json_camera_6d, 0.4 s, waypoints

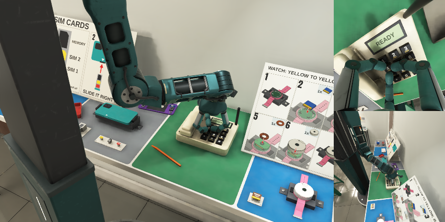R 146 64 1058, 0 79 61, 6 61 -79, 14, tips 0 -17 136, 11 6 136, -15 8 136. Base. Camera 734, 0 -79 -61
{"arm": {"position": [0.146, 0.064, 1.058], "rotation": [0.998, -0.034, 0.047, 0.058, 0.610, -0.790], "gripper": 0.014, "thumb": [0.000, -0.017, 0.136], "index": [0.011, 0.006, 0.136], "middle": [-0.015, 0.008, 0.136]}, "base": [0.000, 0.000, 0.000]}

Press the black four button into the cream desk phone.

{"arm": {"position": [0.146, 0.065, 1.058], "rotation": [0.998, -0.034, 0.047, 0.058, 0.610, -0.791], "gripper": 0.000, "thumb": [0.000, -0.011, 0.133], "index": [0.009, 0.004, 0.135], "middle": [-0.007, 0.001, 0.129]}, "base": [0.000, 0.000, 0.000]}
